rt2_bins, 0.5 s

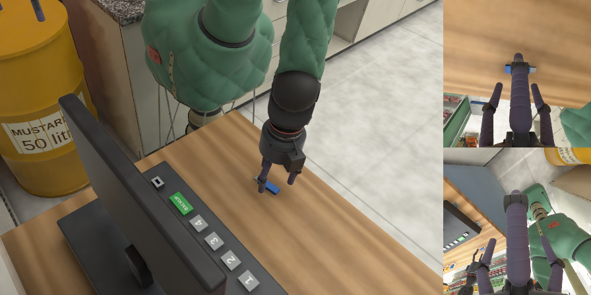R 492 47 280, 0 0 -100, 0 -100 0, 102. L 245 536 32, 0 0 -100, 64 -77 0, 66. Camera 640 798 633, -45 -49 -75, -77 64 4

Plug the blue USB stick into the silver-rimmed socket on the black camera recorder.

0 128 128 128 128 128 128 0 128 128 121 128 128 128 135
